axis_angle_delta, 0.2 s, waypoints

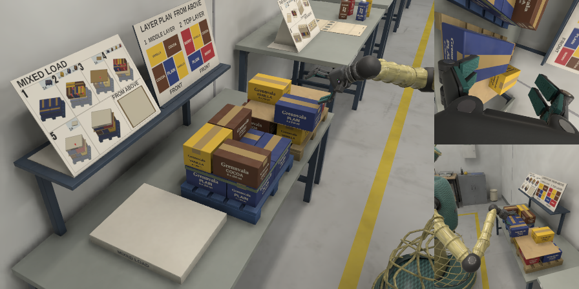R 741 -29 328, 80 18 -57, 55 13 82, 104. Base. Camera 65 1311 1040, 55 -61 -56, -74 -67 0

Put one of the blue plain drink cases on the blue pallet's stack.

position: -3.4 -0.9 -1.5; rotation: 0.22 -0.98 0.00 9.2; gripper: 11.2
base: 0.0 0.0 0.0
